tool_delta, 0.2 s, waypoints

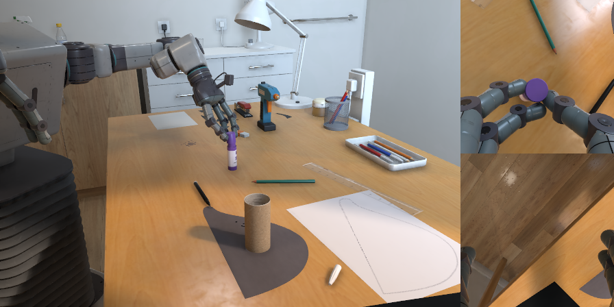R -314 157 446, 0 100 0, 47 0 88, 126, tips 0 -75 146, 12 74 147, -12 74 147. L -20 297 904, 39 83 -39, -48 -17 -86, 4, tips 0 13 145, 12 -18 146, -12 2 140. Camera 390, -1 36 93, 100 3 0

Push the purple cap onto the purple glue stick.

R500500500 L500500500500500500496t500481492i500528486m500499500
